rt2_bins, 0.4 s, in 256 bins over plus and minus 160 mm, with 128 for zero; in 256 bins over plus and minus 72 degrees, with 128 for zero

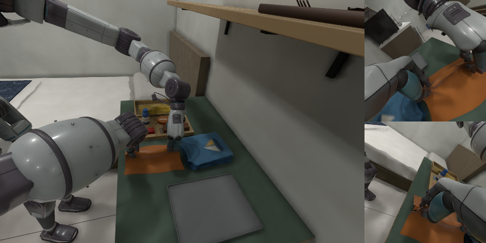R 557 -58 50, 0 1 -100, -14 99 1, 0, tips 22 47 152, 34 67 154, 9 66 153. L 719 -29 66, 0 -1 -100, -15 99 -1, 0, tips 25 -45 153, 34 -63 155, 9 -58 153. Base. Camera 725 -548 590, 4 81 -59, 100 1 8

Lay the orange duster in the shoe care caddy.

0 128 128 141 128 128 128 255 128 128 128 128 128 128 128 127 128 128 128 130 128 128 128 255 128 128 128 128 128 128 128 128 128 128 128 128
